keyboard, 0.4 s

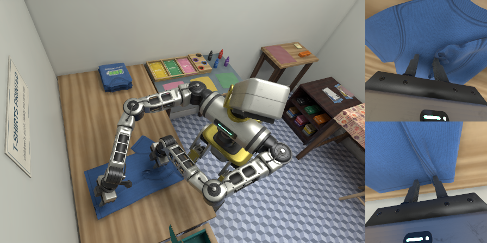R -220 1000 306, -34 93 -16, 46 1 -89, 36. L -2 1001 502, -24 97 1, 44 12 -89, 36. Base. Camera 1028, 12 78 61, 99 -15 0

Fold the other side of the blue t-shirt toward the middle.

R> a6 w10 i3 e2 j2 L> a5 r1 w15 i2 j1
